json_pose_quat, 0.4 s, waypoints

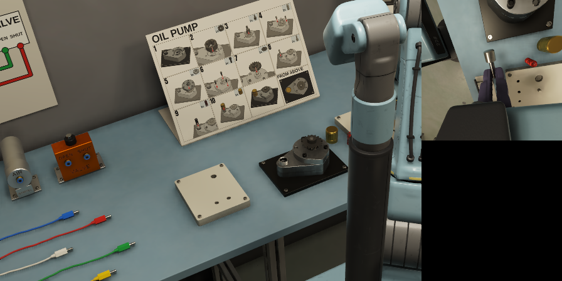R 377 -147 75, 1 34 -94, 100 0 1, 6. Camera -518 540 972, 75 -25 -61, -40 -91 -12
{"arm": {"position": [0.377, -0.147, 0.075], "rotation": [0.119, -0.696, -0.697, -0.125], "gripper": 0.006}}

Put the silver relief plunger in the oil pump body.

{"arm": {"position": [0.383, -0.126, 0.140], "rotation": [0.037, -0.677, -0.728, -0.102], "gripper": 0.000}}
